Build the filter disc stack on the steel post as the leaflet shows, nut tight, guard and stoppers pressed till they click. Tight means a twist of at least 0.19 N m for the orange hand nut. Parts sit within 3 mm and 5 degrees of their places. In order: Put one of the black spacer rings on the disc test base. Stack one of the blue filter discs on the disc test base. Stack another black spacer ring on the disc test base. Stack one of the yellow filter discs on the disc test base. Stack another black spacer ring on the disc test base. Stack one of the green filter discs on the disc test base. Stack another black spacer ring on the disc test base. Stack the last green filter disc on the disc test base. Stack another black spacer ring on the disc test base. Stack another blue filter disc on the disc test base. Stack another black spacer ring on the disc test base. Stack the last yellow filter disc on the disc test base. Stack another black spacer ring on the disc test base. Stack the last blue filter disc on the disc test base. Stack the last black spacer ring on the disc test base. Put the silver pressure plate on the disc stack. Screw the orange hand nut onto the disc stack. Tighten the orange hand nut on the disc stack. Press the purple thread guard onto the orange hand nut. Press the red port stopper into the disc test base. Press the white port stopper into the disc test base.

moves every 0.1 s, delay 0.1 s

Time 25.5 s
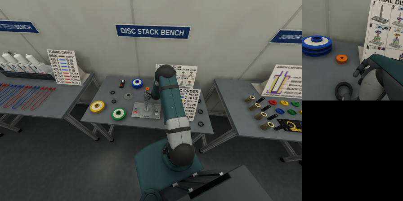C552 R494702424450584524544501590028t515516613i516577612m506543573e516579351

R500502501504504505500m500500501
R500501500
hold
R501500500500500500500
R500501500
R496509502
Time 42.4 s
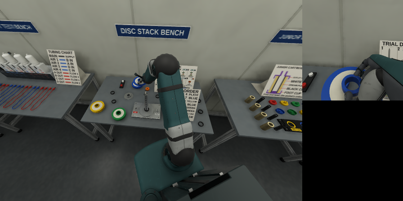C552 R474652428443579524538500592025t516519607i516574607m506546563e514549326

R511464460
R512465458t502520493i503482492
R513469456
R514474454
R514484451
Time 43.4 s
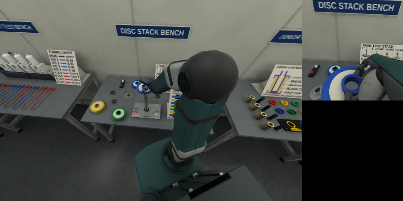C552 R487638386443579524539500592024t516520607i517574607m506546563e525532291

R499527499t501508498i501492498
R499522500t500508498
R500522499i501492497
R501527499m500500501
R501538500
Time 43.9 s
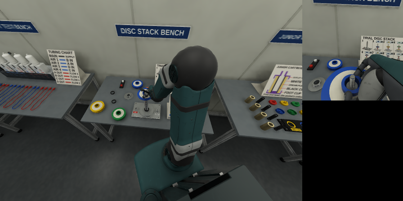C552 R487651385443579523538500592025t516519607i516574607m506546562e521536304

R500548501
R500553500t501511497i502490497
R501554500t501513496i502488495
R501555500t501515496i502486495
R501554500t501517495i502484494
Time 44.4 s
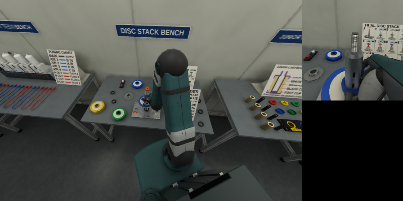C552 R487677385443579523538500592025t516519607i517574607m506546563e513554331

R501550500t501519494i503483493
R501544500t501520493i503482492
R501534499
R501523500
R501511500t501518494i503483493
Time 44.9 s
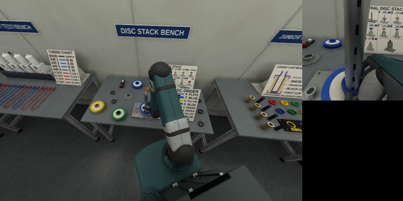C552 R487700384443579523538500592025t516520607i516574607m506546563e508573345

Rt501513496i502487495m500500499
Rt500509497i501491497
Rt500508498
Rt500506498i501494498
R500499500t500502500i500498500
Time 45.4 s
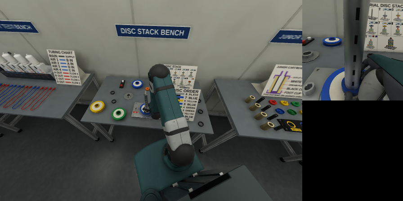C552 R487702385443579523538500592025t516519607i516574607m506546562e508574346

R500498500t500498500i500502500
R500496500t498496501i499504500
R502493499t499492504i499508506m500499503
R509483496500502500500i499507506m500498507
R517471493500504500500t500496503m500499508
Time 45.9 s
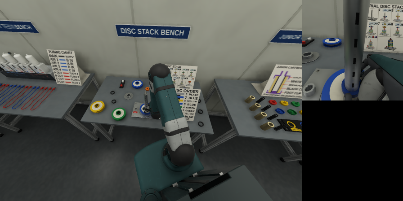C552 R488699384443579524539500592034t515513610i515581611m506545564e510570344

R522461493499505500500t500499502i500500501m500499507
R524457495498506500500m500500505
R525453498496506499500m500500504
R527450501494507499500
R530450502494508499500
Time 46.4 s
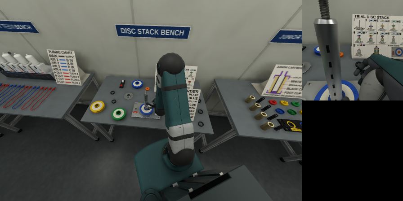C552 R500678382446580526548503588037t515511613i515582614m506543574e521547324

R533452503494508499500t500501499i500500499
R536455503495509499500
R540457503496511500500
R546464502498512500500
R551472503499514500500
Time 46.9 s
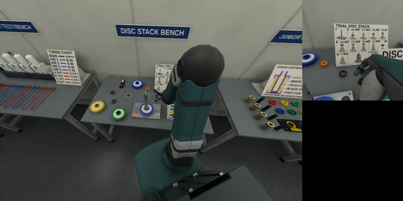C552 R518654383451582528562510578036t515512612i515582613m506544574e529534297

R556484502501515500500
R559494500502516500500
R560502497503516500500
R561507495504516500500t500501500i500499500
R561511493504516500500t500500499i500499499
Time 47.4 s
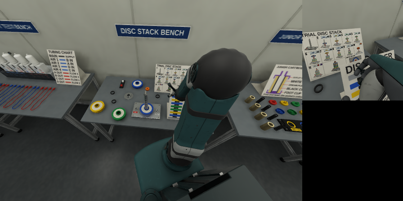C552 R546649384460581543581509559035t515512612i515582613m506544574e534533294

R560514490503516500500
R559517487503516500500
R557520485502516500500
R554525482502515500500
R550529478502514499500
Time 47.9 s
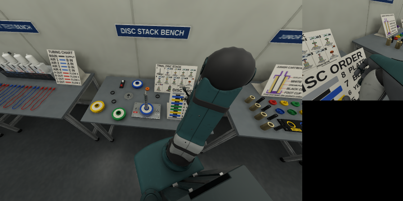C552 R574657379473578556594508534035t515512611i515581612m506544574e545537303

R545534473501513498500
R540536470501512498500
R536539468500511498500
R533540467500511498500
R530542466500510497500
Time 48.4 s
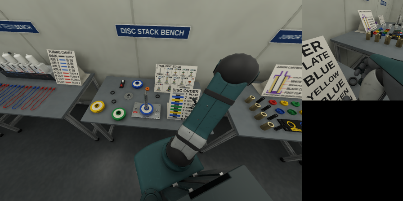C552 R595674365487578562599505514035t515512611i515581612m506544574e565549314

R527542465500510497500
R525543464499510498500
R523542464499509498500
R519537468499508498500
R515529474499506498500
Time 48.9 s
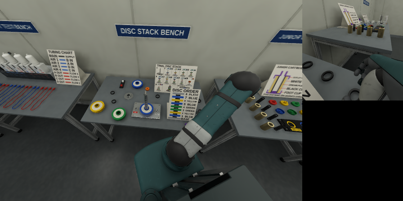C552 R607696348500578562600502497035t515512611i515581612m506544574e586570319

R509517484499504499500
hold
R501501498
hold
R500502501
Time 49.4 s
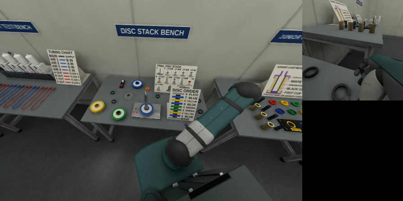C552 R611702343504579561600500493035t515512611i515581612m506544574e591575318

R500510509500498500500
R500520516500496499500
R501524517500496499500
R500522513t500502499i500499499
R500515506500499500500t500503500i500497500m500500499
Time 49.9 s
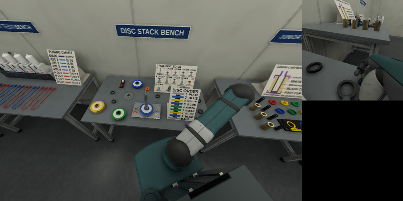C552 R611710349502579561600500497035t515512611i515581612m506544574e592584323

R500508502t501504496i501497496m500500501
R500504500t500502500i500498499m501500500
R500504500t499504500i500496499m500500498
Rt500507499i501493498m500500497
Rt500507498m500500497
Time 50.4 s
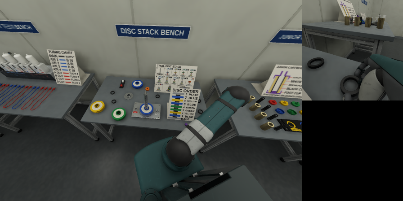C552 R611713350502579561600500498028t517516609i516576609m506544573e593587324

Rt499508497i501494497m500500497
R500496500m500500497
R499485501500500500500t499508498i501493498m500500497
R496473505500499500500m500500497
R491465512500496500500t501507498m500500497
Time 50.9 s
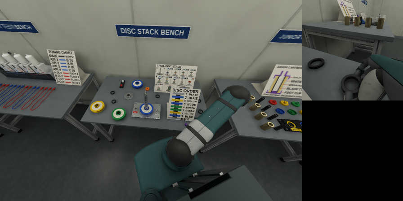C552 R611709350501579561600500498024t516520607i516574607m506544568e590581323

R489464516500495500500m500500497
R489469515500495500500
R491479511m500501498
R495490506500498500500
hold
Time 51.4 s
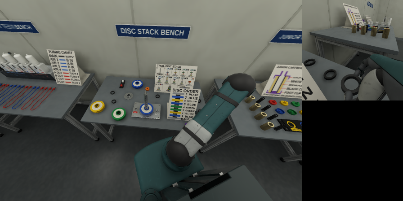C552 R606695356497579561600500505024t516519607i516574607m506544564e581567322

Rt501506499i501494499
Rt501504499i501496499m500500499
R496492504500499500500t500503499i500497499m500500501
R490478511500496500500
R483466518500494500500
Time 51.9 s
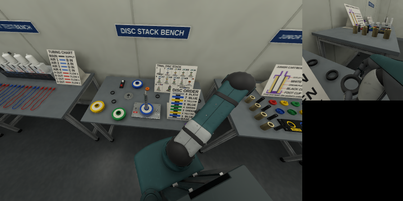C552 R604692357496579561600500507025t517519607i516574608m506545563e577563321

R477459521500492500500t500504499i500495498
R475457523500491500500t501505499i501494498m500500499
R473457524500491500500
R471458524500491501500t501506499i501493498
R469459524500490501500t500507499
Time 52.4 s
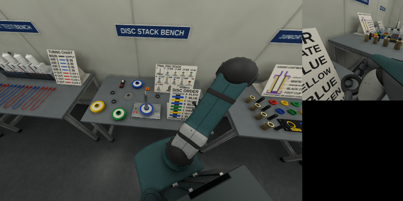C552 R593671368487579560598500521025t517519606i516574607m506545563e557544311

R466461524500490500500
R463463524501489500500
R460467524501488500500
R457471523500488500500
R454475521500487501500
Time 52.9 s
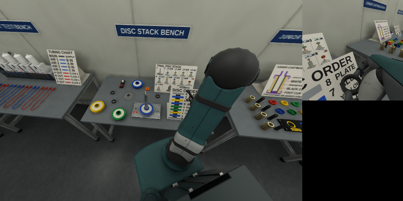C552 R574652380476579557592499539024t517519607i516574607m506545563e541535298

R450477519500487501500
R448479515500487501500
R447480511500486500500
R445482507500486500500
R444484504500486501500
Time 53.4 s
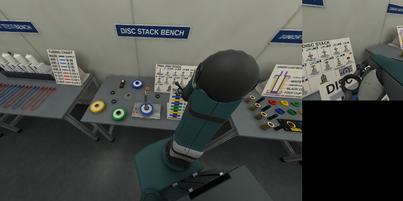C552 R549640386464579549580500560024t517519607i516574607m506545563e532532287

R444486501500486501500
R443488498500486501500
R442490497501486501500
R441493497501485501500
R441496498500485501500
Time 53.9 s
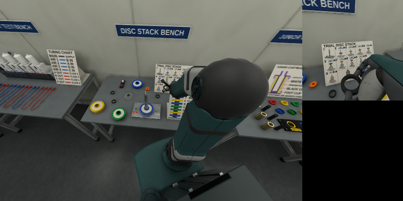C552 R521634385453579539563499577024t517519607i516574607m506545563e529531280

R441499499500485501500
R441504499500485501500
R442510500500486501500
R452518500500489501500
R470528500500493501500
